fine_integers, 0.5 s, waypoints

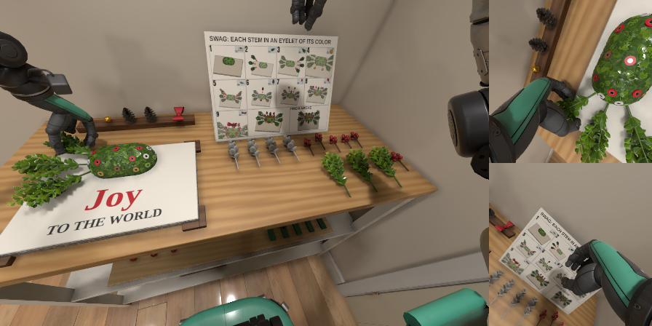R 600 -240 1121, 9 2 -100, 98 16 9, 22, tips 15 29 125, 21 65 125, 4 66 125, -12 66 122, -28 68 109. L 608 316 847, -37 36 -86, -79 36 50, 40, tips 15 -20 124, 23 -73 125, 6 -78 125, -10 -43 55, -22 -41 51. Base. Head -14 32. Camera 208 -21 1161, 64 -20 -74, -23 -97 7
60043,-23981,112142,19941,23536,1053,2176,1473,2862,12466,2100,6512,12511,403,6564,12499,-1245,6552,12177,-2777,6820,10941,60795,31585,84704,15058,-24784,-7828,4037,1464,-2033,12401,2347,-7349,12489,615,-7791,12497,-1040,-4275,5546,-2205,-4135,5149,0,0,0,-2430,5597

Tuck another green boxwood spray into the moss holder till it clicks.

60024,-24038,112126,19943,23538,1060,2174,1453,2846,12470,2096,6471,12572,405,6569,12496,-1248,6546,12180,-2764,6836,10937,60841,31486,84785,15074,-24793,-7804,4170,1518,-1966,12440,2375,-7330,12516,608,-7950,12613,-1063,-4294,5536,-2119,-4050,5207,0,1,-1,-2426,5596
